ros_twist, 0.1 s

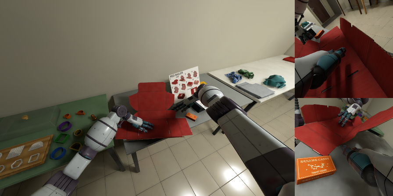R 790 -380 776, -6 -1 -100, -13 99 0, 35, tips 72 128 92, 37 177 120, 6 189 126. L 586 86 775, 0 5 -100, -10 99 5, 36, tips 72 -128 91, 38 -178 119, 6 -191 124. Base. Head 0 42. Camera 156 0 1516, 74 0 -67, 0 -100 0

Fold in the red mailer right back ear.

right_twist: {linear: {x: 0.000, y: 0.000, z: 0.000}, angular: {x: 0.00, y: 0.00, z: 0.00}}
right_gripper: {position: 0.034}
right_thumb: {thumb_x: 0.000, thumb_y: 0.000, thumb_z: 0.000}
right_index: {index_x: 0.000, index_y: 0.000, index_z: 0.000}
right_middle: {middle_x: 0.000, middle_y: 0.000, middle_z: 0.000}
left_twist: {linear: {x: 0.000, y: -0.004, z: -0.011}, angular: {x: 0.00, y: 0.00, z: 0.00}}
left_gripper: {position: 0.035}
left_thumb: {thumb_x: 0.000, thumb_y: 0.000, thumb_z: 0.000}
left_index: {index_x: 0.000, index_y: 0.000, index_z: 0.000}
left_middle: {middle_x: 0.000, middle_y: 0.000, middle_z: 0.000}
cmd_vel: {linear: {x: 0.000, y: 0.000}, angular: {z: 0.00}}
head: {pan: 0.00, tilt: 0.00}
